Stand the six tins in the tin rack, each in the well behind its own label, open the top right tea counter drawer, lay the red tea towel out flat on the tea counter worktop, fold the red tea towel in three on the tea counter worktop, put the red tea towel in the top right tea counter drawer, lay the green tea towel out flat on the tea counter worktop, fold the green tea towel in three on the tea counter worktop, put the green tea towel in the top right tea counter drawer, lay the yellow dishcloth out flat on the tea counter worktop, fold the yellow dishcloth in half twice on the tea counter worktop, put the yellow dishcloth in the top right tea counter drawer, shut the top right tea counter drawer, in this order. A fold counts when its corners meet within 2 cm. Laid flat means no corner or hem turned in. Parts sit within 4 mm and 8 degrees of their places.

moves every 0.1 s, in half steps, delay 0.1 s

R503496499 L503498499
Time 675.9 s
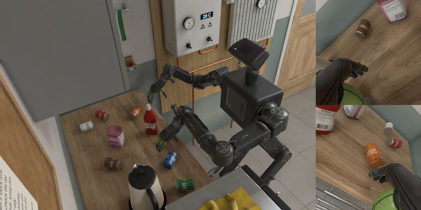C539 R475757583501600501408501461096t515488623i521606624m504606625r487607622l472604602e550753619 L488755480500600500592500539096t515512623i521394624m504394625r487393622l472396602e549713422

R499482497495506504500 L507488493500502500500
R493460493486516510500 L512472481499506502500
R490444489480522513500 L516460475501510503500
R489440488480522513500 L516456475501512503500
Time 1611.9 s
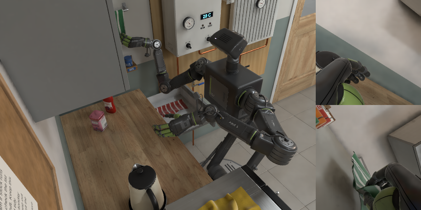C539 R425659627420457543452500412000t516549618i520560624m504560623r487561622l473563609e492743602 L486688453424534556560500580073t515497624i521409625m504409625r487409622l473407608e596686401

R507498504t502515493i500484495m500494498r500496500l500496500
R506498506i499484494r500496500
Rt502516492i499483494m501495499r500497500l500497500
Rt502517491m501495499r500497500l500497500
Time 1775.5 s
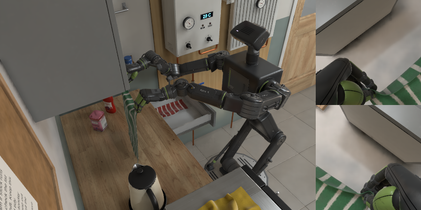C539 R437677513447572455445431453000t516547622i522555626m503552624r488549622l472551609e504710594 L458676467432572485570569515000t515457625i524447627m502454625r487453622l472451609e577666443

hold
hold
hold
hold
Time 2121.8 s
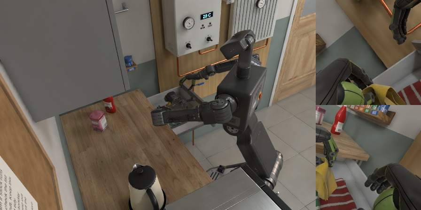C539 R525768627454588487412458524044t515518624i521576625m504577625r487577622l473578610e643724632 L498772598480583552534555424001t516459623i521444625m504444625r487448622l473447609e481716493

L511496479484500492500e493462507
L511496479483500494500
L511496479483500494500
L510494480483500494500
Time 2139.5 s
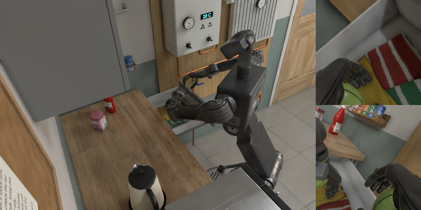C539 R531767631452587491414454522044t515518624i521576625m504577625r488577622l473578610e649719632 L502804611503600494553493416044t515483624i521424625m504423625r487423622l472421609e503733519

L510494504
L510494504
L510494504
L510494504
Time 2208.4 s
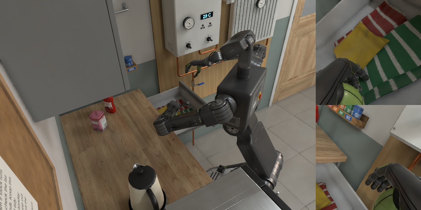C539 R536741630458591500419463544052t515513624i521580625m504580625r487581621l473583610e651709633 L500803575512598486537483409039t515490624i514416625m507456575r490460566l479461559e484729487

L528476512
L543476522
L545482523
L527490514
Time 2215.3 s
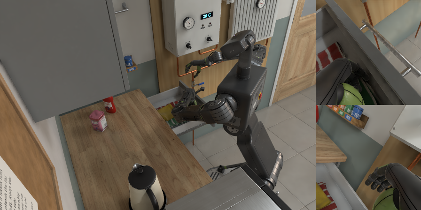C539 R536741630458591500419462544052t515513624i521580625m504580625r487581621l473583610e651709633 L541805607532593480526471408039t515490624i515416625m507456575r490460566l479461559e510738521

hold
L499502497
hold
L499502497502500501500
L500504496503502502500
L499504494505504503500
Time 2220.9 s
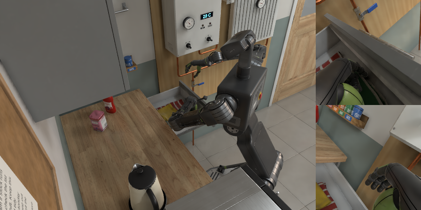C539 R536741630458591500419462544052t515513624i521580625m504580625r487581621l473583610e651709633 L540807604521598501514498401057t515503624i515405625m507456575r490460566l479461559e504744509

L499504497t501482501i501517501m500500497r500500498l500500499
Lt501470499i501530499r500500497l500500497
Lt502465496i502536496m500500497
Lt501473494i502528494m500500497r500500497l501500497
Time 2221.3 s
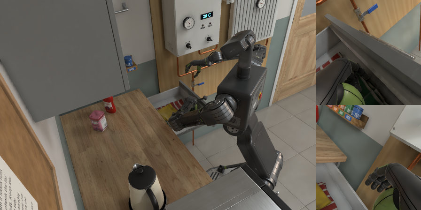C539 R536741630458591500419462544052t515513624i521580625m504580625r487581621l473583610e651709633 L540807604521598502514499401025t516481625i516426625m507456572r491460564l479460557e504744509

Lt500485496i501514496m500500497r500500497
Lt500495499i500504499m500500497l500499498
Lt499501502i499498502m500500497r499500497l500500498
Lm500500497l500500498
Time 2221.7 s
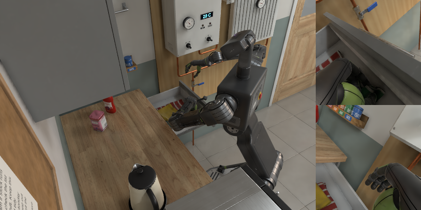C539 R536741630458591500419463544052t515513624i521580625m504580625r487581621l473583610e651709633 L540808604521598501514498401000t517464621i517443622m507456568r491460561l479460555e504744510

Lt499503502i499498502m500500497r500499497l500499498
Lm500499498
Lt499503501i499498501r500499500
Lt499514503i499486503m500500502r500500502l501500502
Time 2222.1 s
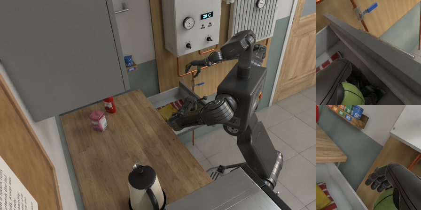C539 R536741630458591500419462544052t515513624i521580625m504580625r487581621l473583610e651709633 L540807604521598501514498401001t516465623i516441624m507456565r490459558l479459552e504744510

Lt499534503i498470504m500502504r500501504l500501502
Lt500541501i498460501m499501508r500501507l500501504
Lt500533497i499465498m499500505
Lt500517497i501470492m500499505r500499503
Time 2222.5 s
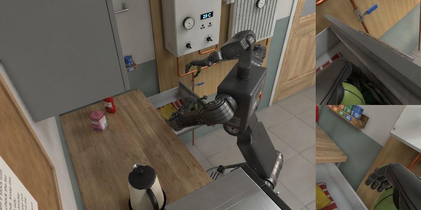C539 R536741630458591500419462544052t515513624i521580625m504580625r487581621l473583610e651709633 L540807604521598502514499401053t515501626i514409627m506457571r490460564l479460556e504744509

Lt500508498i502480493r500500502l500500502
Lt500503499i502487494m500500502r500500501
Li501493497l500500502
Li500498499
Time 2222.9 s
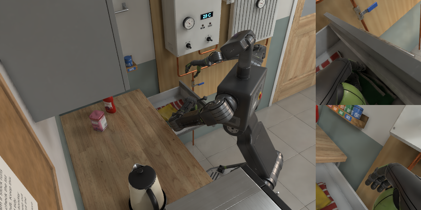C539 R536741630458591500419463544052t515513624i521580625m504580625r487581621l473583610e651709633 L540808604521598501514498401076t515513623i517387621m506456574r490460566l478460558e505745509

Li499500500l500501501
Li499505502
Li499508503
L501494498i499509503
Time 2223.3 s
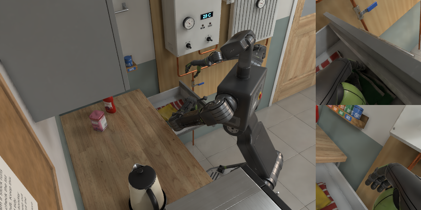C539 R536741630458591500419462544052t515513624i521580625m504580625r487581621l473583610e651709633 L540808604521598501514498401075t515513623i516389621m506456574r490460566l478461559e505744510

L502490497i499507503
L500486496i500505502
L499480497
L500472500i500499500
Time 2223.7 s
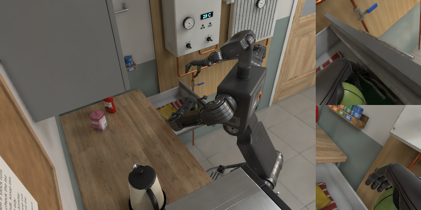C539 R536741630458591500419463544052t515513624i521580625m504580625r487581621l473583610e651709633 L540806604521598501514498401071t515513623i515397624m506456574r490460566l478461559e504744509

L498466499
L498464496
L495464492499498502500
L489468488499494509500
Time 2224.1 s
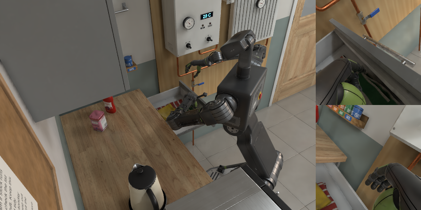C539 R536741630458591500419462544052t515513624i521580625m504580625r487581621l473583610e651709633 L540799603520598501515497401072t515513623i515394624m506456574r490460566l478461559e501741509

L480476483499488516500
L475482480499486521500
L475482480501486522500
L477480481501484522500e493490503
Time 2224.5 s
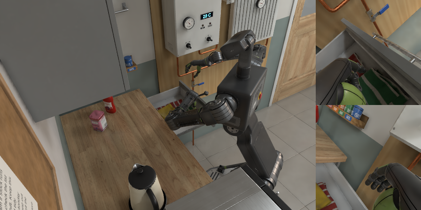C539 R536741630458591500419462544052t515513624i521580625m504580625r487581621l473583610e651709633 L534794600507600502525500403072t515513623i515394624m506456574r490460566l478461559e499740507

L477480481499484521500
L475480480498484522500
L475482480498484522500
L477482481501486522500
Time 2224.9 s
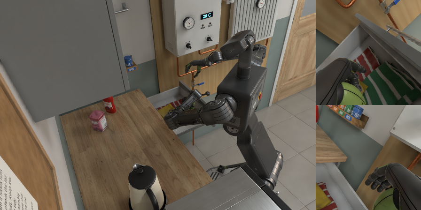C539 R536741630458591500419463544052t515513624i521580625m504580625r487581621l473583610e651709633 L528791596491600501536504407072t515513623i515394624m506456574r490460566l478461559e498738508

L478484482499486521500
L485490486499490513500
L496494495
hold
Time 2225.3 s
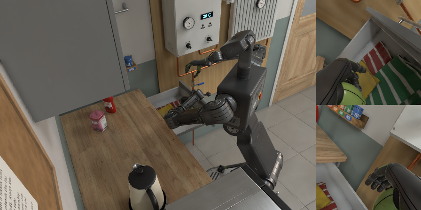C539 R536741630458591500419463544052t515513624i521580625m504580625r487581621l473583610e651709633 L524789594481598500542508410072t515513623i515394624m506456574r490460566l478461559e498738508

hold
L476470485507502497500
L453442473515502495500
L441428466519500493500e450470433
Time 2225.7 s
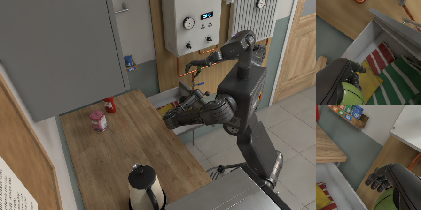C539 R536741630458591500419462544052t515513624i521580625m504580625r487581621l473583610e651709633 L519783592483598505541512410072t515513623i515394624m506456574r490460566l478461559e494736503

L443430467519500493500e454468434
L444430470519500493500e460470432
L446432469517500492500e467472432
L449430468512496496500e471466442
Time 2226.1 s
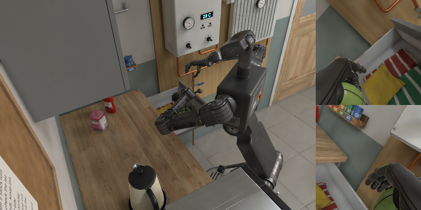C539 R536741630458591500419463544052t515513624i521580625m504580625r487581621l473583610e651709633 L507768585488598519542522412072t515513623i515394624m506456574r490460566l478461559e485729488

L450432467507494497500e475460454
L451432465503492499500
L452430460500490500500
L457430456500490500500
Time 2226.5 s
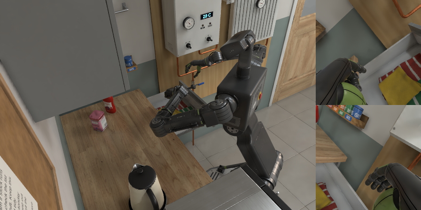C539 R536741630458591500419463544052t515513624i521580625m504580625r487581621l473583610e651709633 L497753578488597521547524415072t515513623i515394624m506456574r490460566l478461559e480721478

L459430453500492500500
L459430449500492500500
L460432447500490500500e490454451
L460432447500490500500
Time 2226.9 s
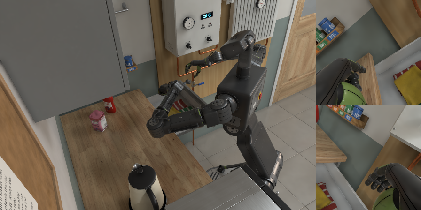C539 R536741630458591500419462544052t515513624i521580625m504580625r487581621l473583610e652709633 L488739568487597520553524419072t515513623i515394624m506456574r490460566l478461559e477712468

L459432449500490500500
L457436447498490499500
L456438446500490500500
L453440447500490500500
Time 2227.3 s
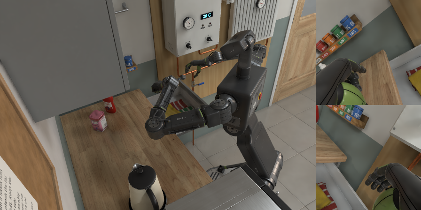C539 R536741630458591500419463544052t515513624i521580625m504580625r487581621l473583610e652709633 L478725557485597519559524423072t515513623i515394624m506456574r490460566l478461559e477704457

L452442449500492500500
L450442448502492501500
L448444447502490501500
L448446447502490501500e512472458
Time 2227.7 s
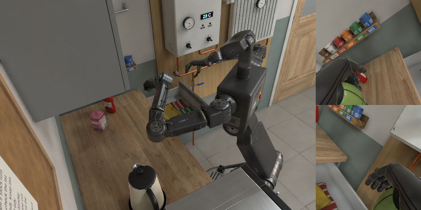C539 R536741630458591500419463544052t515513624i521580625m504580625r487581621l473583610e652709633 L467713546484597519564525427072t515513623i515394624m506456574r490460566l478461559e479699447

L447448448501490503500
L444448446501490503500
L445450444502490501500
L443450443502490501500
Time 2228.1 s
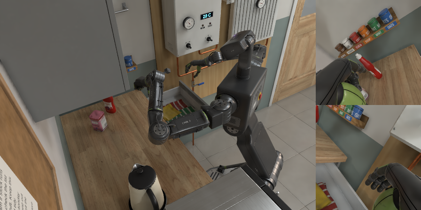C539 R536741630458591500419463544052t515513624i521580625m504580625r487581621l473583610e651709633 L455702535481596519569527432072t515513623i515394624m506456574r490460566l478461559e482695440

L446456447502490501500
L466472467
hold
L501496498
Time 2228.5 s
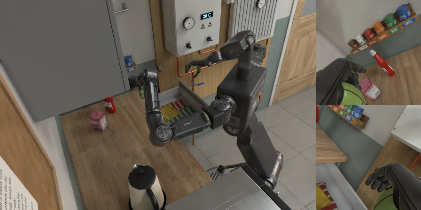C539 R536741630458591500419463544052t515513624i521580625m504580625r487581621l473583610e651709633 L448696528480596519571527435072t515513623i515394624m506456574r490460566l478461559e484694437

hold
hold
R500498500
R494498501500498504500
R489500503501494510500
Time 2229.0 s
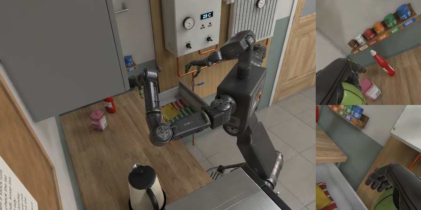C539 R535741630458591500419462544052t515513624i521580625m504580625r487581621l473583610e651709633 L448696528480596519571527436072t515513623i515394624m506456574r490460566l478461559e484693437

R484500507503492514500
R479500511504492517500e498526496
R477504514504490519500e497536493
R479508515506488525500e502538489
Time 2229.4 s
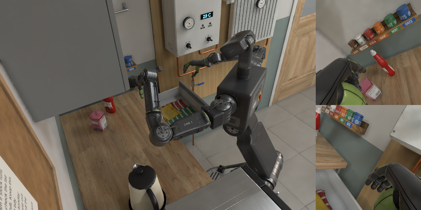C539 R531741632448586498421453539052t515513624i521580625m504580625r487581621l473583610e651714632 L448696528480596519571527435072t515513623i515394624m506456574r490460566l478461559e484693437

R483512520507488526500e503538488
R491518522509488527500e506544483
R500524523513486529500e509550478
R510532522515488528500
